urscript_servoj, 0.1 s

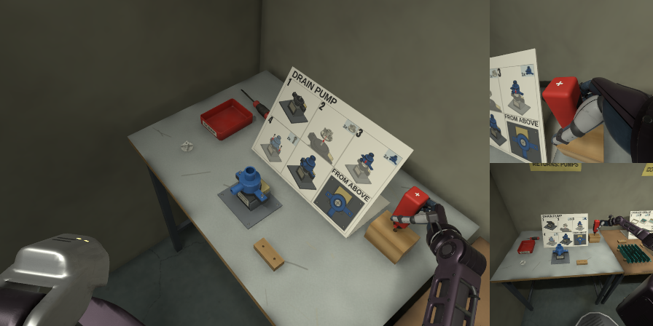R joints 62 46 -49 61 92 -43 35, 681 -267 166, 25 76 -60, 94 -35 -5, 77, tips 12 -5 104, 18 84 105, 3 84 105, -11 84 102, -23 87 86. Torso joints 680. Base. Camera 82 -195 891, 54 35 -77, 55 -84 0
servoj([1.0752, 0.8112, -0.8471, 1.0600, 1.5981, -0.7476, 0.6108])
rq_move(13)
set_thumb([0.012, -0.005, 0.104])
set_index([0.018, 0.084, 0.105])
set_middle([0.003, 0.084, 0.105])
set_ring([-0.011, 0.084, 0.102])
set_little([-0.023, 0.087, 0.086])
set_torso([0.680])
set_base([0.000, 0.000, 0.0000])

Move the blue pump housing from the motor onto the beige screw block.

servoj([1.0737, 0.8200, -0.8400, 1.0583, 1.6088, -0.7554, 0.5982])
rq_move(14)
set_index([0.018, 0.085, 0.105])
set_middle([0.002, 0.085, 0.105])
set_little([-0.024, 0.087, 0.086])
